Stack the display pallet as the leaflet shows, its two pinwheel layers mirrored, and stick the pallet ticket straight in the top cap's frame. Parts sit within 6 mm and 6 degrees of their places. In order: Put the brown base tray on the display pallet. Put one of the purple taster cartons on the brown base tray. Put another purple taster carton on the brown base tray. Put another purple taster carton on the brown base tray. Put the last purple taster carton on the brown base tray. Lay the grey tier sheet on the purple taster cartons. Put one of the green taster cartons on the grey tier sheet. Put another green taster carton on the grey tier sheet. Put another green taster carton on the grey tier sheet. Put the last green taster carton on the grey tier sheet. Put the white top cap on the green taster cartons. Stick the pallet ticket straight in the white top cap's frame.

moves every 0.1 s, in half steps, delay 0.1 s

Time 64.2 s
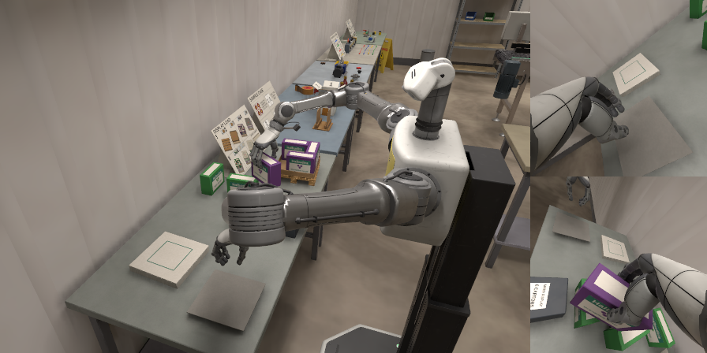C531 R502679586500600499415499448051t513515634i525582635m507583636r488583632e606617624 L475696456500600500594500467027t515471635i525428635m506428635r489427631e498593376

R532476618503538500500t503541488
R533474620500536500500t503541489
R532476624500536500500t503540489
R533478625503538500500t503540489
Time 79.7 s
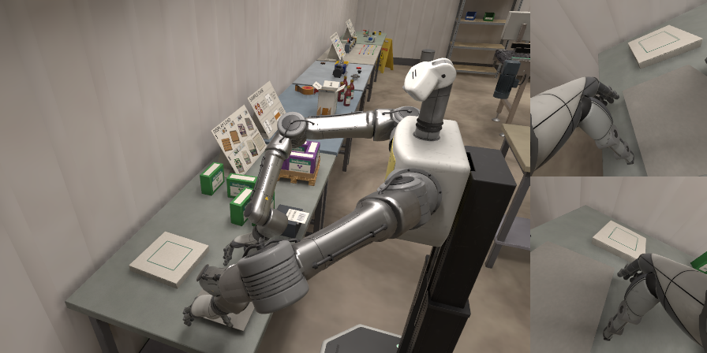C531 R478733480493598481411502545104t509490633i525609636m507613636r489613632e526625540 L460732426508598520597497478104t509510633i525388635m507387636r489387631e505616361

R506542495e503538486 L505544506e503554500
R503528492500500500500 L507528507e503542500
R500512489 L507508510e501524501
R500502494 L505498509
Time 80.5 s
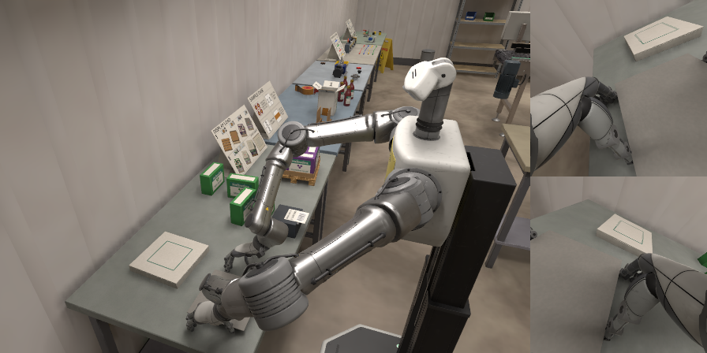C531 R478739478493598481411503545104t509490633i524612635m507613636r489613632e526630537 L460739428508598520597497478104t509511633i524388635m507387636r489387631e506624360

R500498497t501507501i501496501m500495500r500495500 Lt501492501i501507501m500505500r500505500
R500496500 L507496507r500505500
R505486511500496500500t501506501i501497500m500496500 L519484518501496501500m500504500r500505500
R510472529500490500500i501500499m500496499r500496500 L533468529501490501500i501501500m500500499r500504500
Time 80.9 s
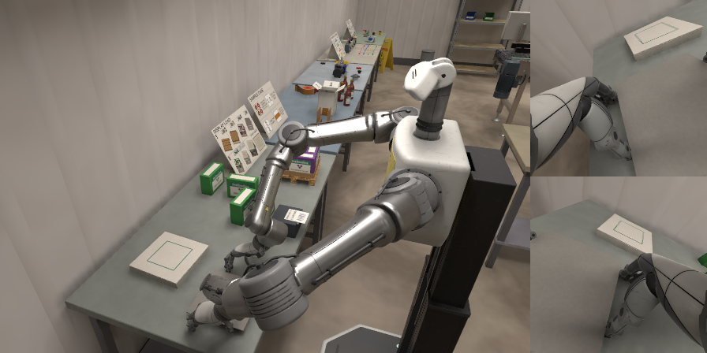C531 R478739479494598481410503544097t509494633i524606637m507608636r489608632e526630538 L461738428507598520598497479097t510505633i524392635m507392636r489392631e506624359

R518454546499484501500i501502499m500497500 L551452545500482500500t500495501i501502501m500501500
R524442557499478501500 L566442559500478500500i501503501
R526436563500476500500t500501500i501505498 L576434566500476500500
R525436562499476499500t500503501i501506499m500499500 L579432566500474500500
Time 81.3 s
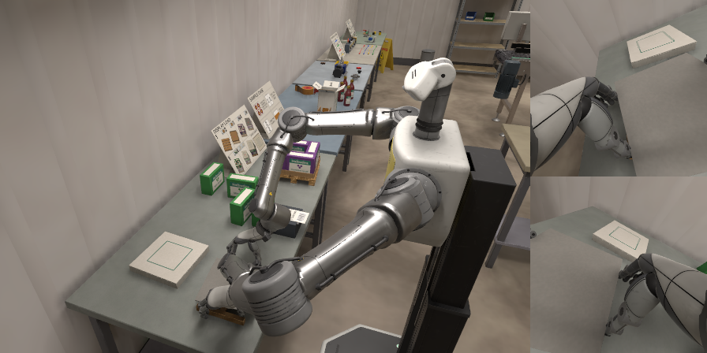C531 R483727492496598480404502529094t509495634i523606637m507605636r489605632e527617552 L474726440503598521600498495094t510503634i524393636m507393635r489395631e508624358

R522438559499476499500 L579436566501474499500e475506535
R522438556499476499500 L577440565501476499500
R527438557499476499500 L574440567499476499500
R528436559499476499500 L574438570499474499500
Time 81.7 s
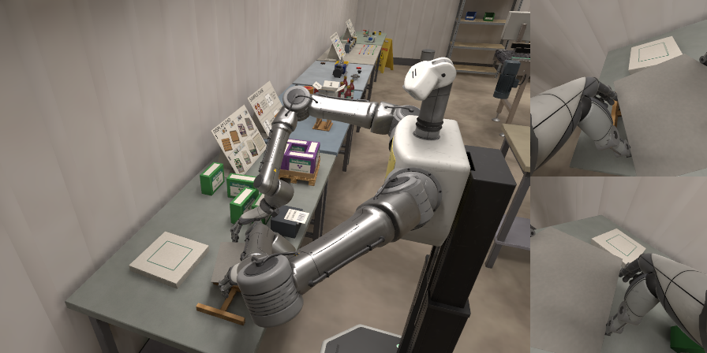C531 R487716503499598480401502513095t510496634i524610635m507604635r489605632e533603567 L487715450500598522599498511093t510502634i524392635m507393635r489395631e503625365

R529432560499476499500t500502500 L574436573500474500500
R528430559499476499500t500502500 L571438573500476500500
R525432556499478499500 L572440570499476499500e453522619
R523436550499478499500 L569440564499476499500e452498636
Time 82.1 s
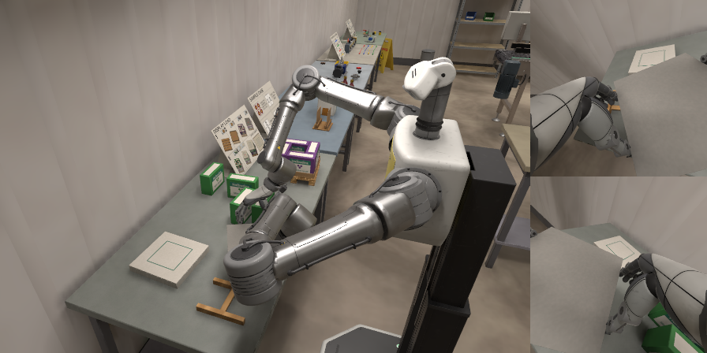C531 R492703516503598480400502495094t510497634i524611635m507604635r489605632e542587578 L500703463497598521596497528093t510502634i524393636m507393635r489395631e494631384

R519448540500482500500 L556452554500480500500e461478628
R515462530500488500500t500502500i501499500 L540466542499486501500e473472602
R509478516t500502500 L522480523e487480559
Rt500502500 L508492509499498499500
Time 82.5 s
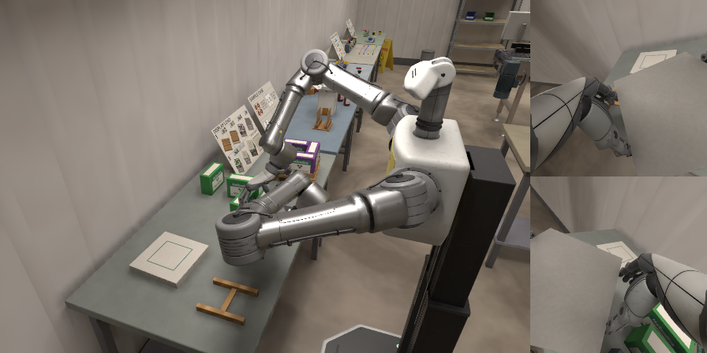C531 R494696523505598480401502485094t510497634i524610635m507604635r489605632e548577580 L509695472494598521593498538092t510501634i524393636m507393635r489395631e488627404

hold
Rt500502500
Ri500499501
Rt500503500 B502496497
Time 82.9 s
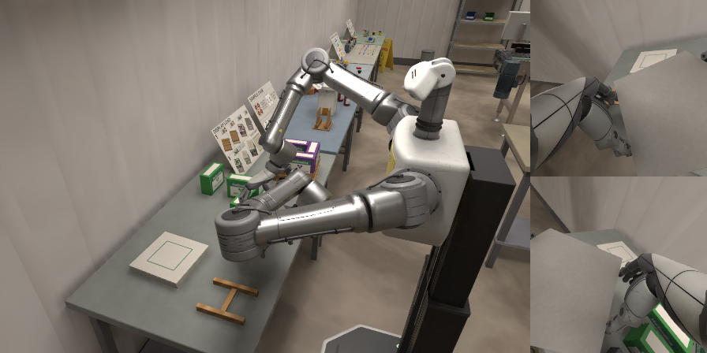C531 R494695523505598481401502485094t510498634i525610636m507604635r489605632e548577580 L509695472495598521593497538092t510501634i524393636m507393635r489395631e488627404

B506489492
B511481487
B515473481
B518465475
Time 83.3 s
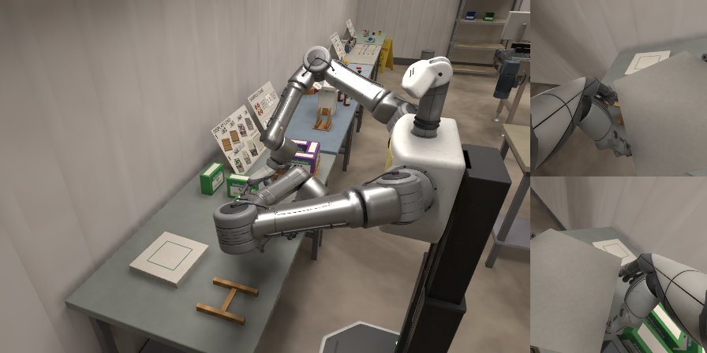C531 R495695538504598481401502490093t510498634i524609636m507604635r489605632e551577590 L507695486496598521594497534092t510501634i524393636m507393635r489395631e484627417

B522458471
B525452467
B528447462
B530442459
